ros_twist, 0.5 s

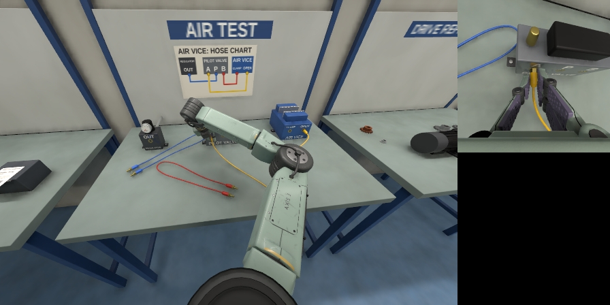R 847 229 78, 57 -3 -82, 30 -92 25, 13. Base. Head 11 40. Camera 240 17 512, 75 15 -64, 20 -98 0

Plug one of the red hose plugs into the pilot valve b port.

twist: {linear: {x: -0.001, y: 0.000, z: 0.000}, angular: {x: 0.00, y: 0.01, z: -0.01}}
gripper: {position: 0.030}
cmd_vel: {linear: {x: 0.000, y: 0.000}, angular: {z: 0.000}}
head: {pan: 0.00, tilt: 0.00}
